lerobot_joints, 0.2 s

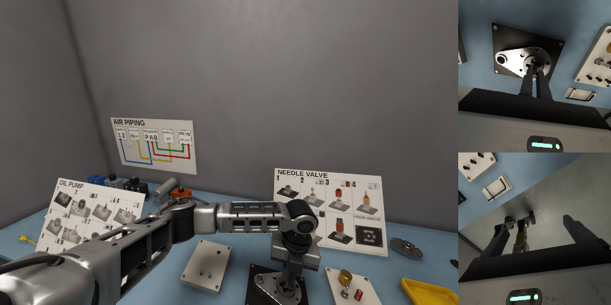R joints 60 76 -52 129 90 -101 51, 329 -302 212, 0 0 -100, -1 -100 0, 110. L joints 66 18 -76 87 67 -94 78, 457 45 94, 0 0 -100, 24 -97 0, 9. Torso joints 467. Base. Camera 121 46 562, 82 47 -33, 49 -87 0
{"right_j1.pos": 59.6, "right_j2.pos": 75.8, "right_j3.pos": -52.1, "right_j4.pos": 128.5, "right_j5.pos": 89.6, "right_j6.pos": -100.7, "right_j7.pos": 50.8, "right_grip.pos": 100, "left_j1.pos": 66.3, "left_j2.pos": 18.2, "left_j3.pos": -76.0, "left_j4.pos": 86.5, "left_j5.pos": 67.0, "left_j6.pos": -94.3, "left_j7.pos": 78.4, "left_grip.pos": 8, "t1.pos": 466.9, "forward.pos": 0.0, "left.pos": 0.0, "turn_left.pos": 0.0}

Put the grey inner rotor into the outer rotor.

{"right_j1.pos": 59.6, "right_j2.pos": 75.8, "right_j3.pos": -52.1, "right_j4.pos": 128.5, "right_j5.pos": 89.6, "right_j6.pos": -100.7, "right_j7.pos": 50.8, "right_grip.pos": 100, "left_j1.pos": 65.7, "left_j2.pos": 18.1, "left_j3.pos": -76.3, "left_j4.pos": 86.0, "left_j5.pos": 66.6, "left_j6.pos": -93.6, "left_j7.pos": 78.0, "left_grip.pos": 0, "t1.pos": 466.9, "forward.pos": 0.0, "left.pos": 0.0, "turn_left.pos": 0.0}
